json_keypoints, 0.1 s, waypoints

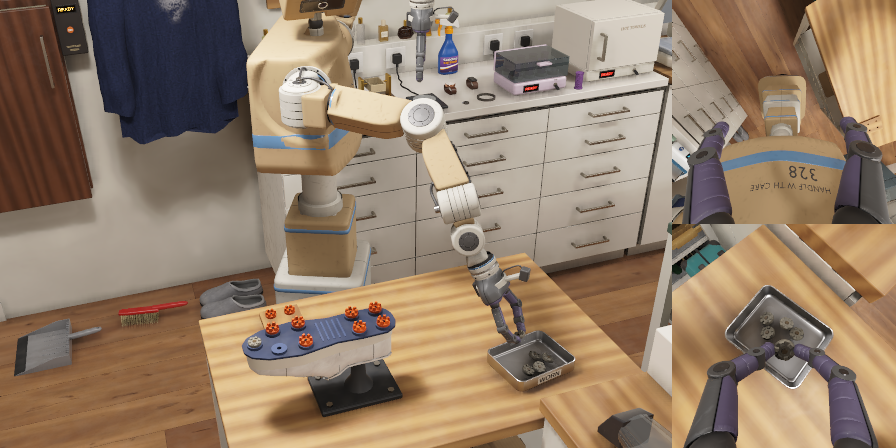R 514 -579 884, 48 -17 -86, -34 -94 0, 19, tips 0 -18 146, 0 18 146. L 283 -28 1270, 0 0 -100, 0 -100 0, 126, tips 0 75 146, 0 -74 147. Base. Camera 361 -1873 1880, -14 86 -50, 99 14 -4
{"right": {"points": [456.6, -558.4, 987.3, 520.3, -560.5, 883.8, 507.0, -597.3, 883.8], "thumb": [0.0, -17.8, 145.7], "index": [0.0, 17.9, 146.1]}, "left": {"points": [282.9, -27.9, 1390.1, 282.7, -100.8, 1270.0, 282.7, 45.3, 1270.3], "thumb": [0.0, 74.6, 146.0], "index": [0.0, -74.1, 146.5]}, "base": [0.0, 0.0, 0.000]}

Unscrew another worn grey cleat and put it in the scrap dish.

{"right": {"points": [466.3, -554.2, 952.2, 528.8, -564.4, 849.5, 520.1, -587.7, 849.5], "thumb": [0.0, -4.4, 140.6], "index": [0.0, -1.5, 138.4]}, "left": {"points": [282.9, -28.3, 1388.2, 282.8, -101.2, 1268.1, 282.8, 44.9, 1268.4]}, "base": [0.4, 0.1, 0.000]}
